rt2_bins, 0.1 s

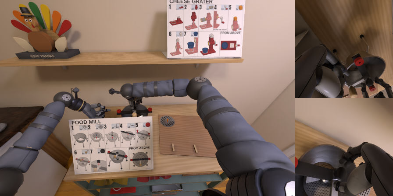R 636 -149 197, 0 0 -100, 83 -56 0, 40, tips 15 18 124, 24 72 125, 6 73 125, -10 40 61, -21 39 54. L 640 16 224, -5 -97 -22, -11 -22 97, 0, tips 21 -44 81, 17 -48 125, 6 -43 75, -10 -40 66, -22 -39 60. Base. Camera 131 -34 641, 75 -31 -58, -39 -92 0

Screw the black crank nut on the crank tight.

0 128 128 130 128 128 128 154 128 128 128 128 128 128 128 128 128 128 128 128 128 128 128 128 128 128 128 128 128 255 128 128 128 128 128 128 128 128 128 128 128 128 128 128 128 128 128 128
